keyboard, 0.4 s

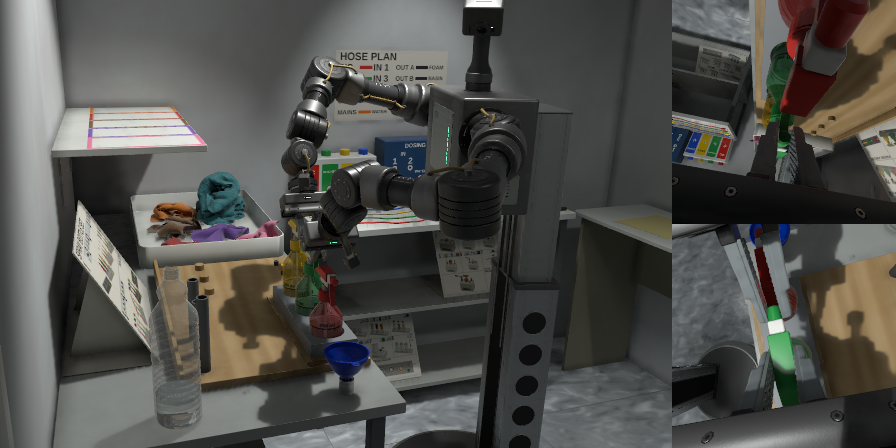R -46 477 1425, 16 87 -46, -95 0 -32, 21. L -26 481 1369, -23 71 66, -94 0 -33, 13. Base. Camera 695, 1 29 96, 100 -2 0

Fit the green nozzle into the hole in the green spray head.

R> a1 w2 x21 L> d1 f1 s4 x13
